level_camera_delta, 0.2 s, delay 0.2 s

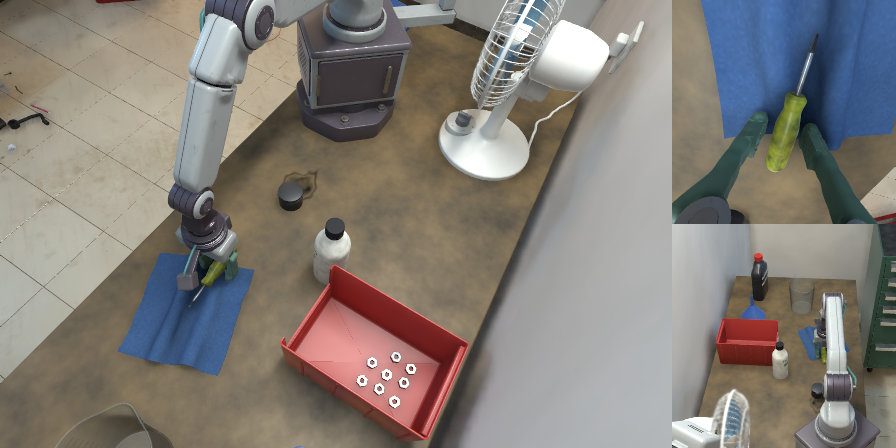R -167 706 324, 0 100 0, -90 0 44, 37. Camera 723, 6 86 51, 100 -7 0

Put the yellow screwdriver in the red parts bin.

R500504500500500501481
